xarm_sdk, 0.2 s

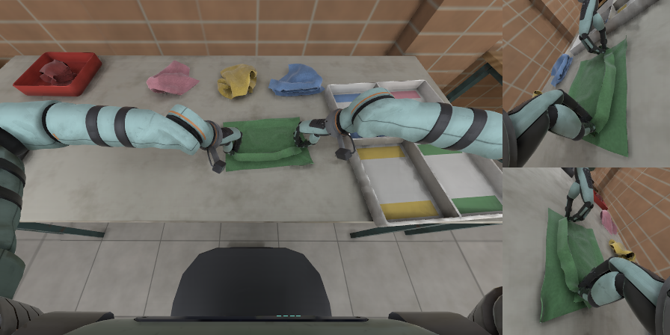R 484 -152 27, 0 0 -100, 62 79 0, 0, tips 13 39 102, 17 47 104, 4 46 104. L 461 51 26, 0 0 -100, -78 63 0, 0, tips 11 -35 103, 14 -46 105, 3 -44 104. Base. Head 0 49. Camera 194 -1 446, 46 0 -89, 0 -100 0
right.set_servo_cartesian([483.8, -152.2, 27.2, -179.8, 0.1, 142.0])
right.set_gripper_position(0)
right.move_thumb(12.7, 38.8, 101.6)
right.move_index(16.7, 46.6, 104.1)
right.move_middle(3.7, 45.6, 104.2)
left.set_servo_cartesian([461.2, 50.8, 25.9, -180.0, -0.2, -128.8])
left.set_gripper_position(0)
left.move_thumb(11.0, -34.9, 103.2)
left.move_index(13.9, -46.1, 104.9)
left.move_middle(3.4, -44.4, 104.4)
base.move(0.0, 0.0, 0.0)
head.move(0.0, 48.7)

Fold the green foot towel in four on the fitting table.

right.set_servo_cartesian([484.9, -151.7, 19.7, -179.8, 0.1, 142.0])
right.move_thumb(14.9, 53.3, 94.6)
right.move_index(16.6, 34.5, 98.2)
right.move_middle(3.6, 41.3, 101.4)
left.set_servo_cartesian([462.3, 51.5, 17.4, -179.9, -0.1, -128.8])
left.move_thumb(15.0, -54.8, 94.0)
left.move_index(16.9, -30.1, 97.8)
left.move_middle(3.9, -37.9, 101.0)
base.move(-0.1, -0.2, 0.0)
